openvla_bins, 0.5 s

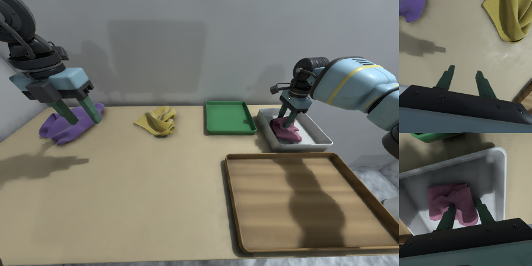R 362 -53 573, 1 74 67, -3 -67 74, 46. L -305 -38 352, 0 70 72, 100 -5 5, 50. Base. Head 2 46. Camera 407, 0 -70 -72

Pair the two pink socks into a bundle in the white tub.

128 108 107 128 128 128 108 128 128 128 128 128 128 116 128 128 128 128 128
